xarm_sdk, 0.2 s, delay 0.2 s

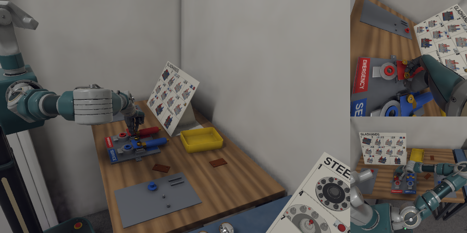R 438 -149 942, 0 -2 -100, 71 71 -2, 18, tips 14 31 124, 24 65 125, 6 62 124, -10 43 56, -22 42 51. Base. Camera 51 -1087 1530, 49 74 -46, 83 -56 -1
arm.set_servo_cartesian([438.3, -149.2, 942.5, -179.1, 0.9, 134.9])
arm.set_gripper_position(159)
arm.move_thumb(14.1, 30.7, 123.7)
arm.move_index(23.6, 64.9, 124.8)
arm.move_middle(6.1, 62.4, 124.1)
arm.move_ring(-10.2, 43.0, 56.0)
arm.move_little(-21.9, 41.6, 51.1)
base.move(0.0, 0.0, 0.0)

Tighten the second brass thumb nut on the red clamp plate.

arm.set_servo_cartesian([439.2, -149.3, 942.2, -179.1, 0.3, 166.0])
arm.set_gripper_position(138)
arm.move_thumb(13.9, 31.3, 123.6)
arm.move_index(23.6, 60.8, 123.8)
arm.move_middle(5.9, 62.9, 123.9)
arm.move_ring(-10.6, 42.6, 55.6)
arm.move_little(-21.5, 41.6, 51.1)
base.move(0.0, 0.1, 0.0)
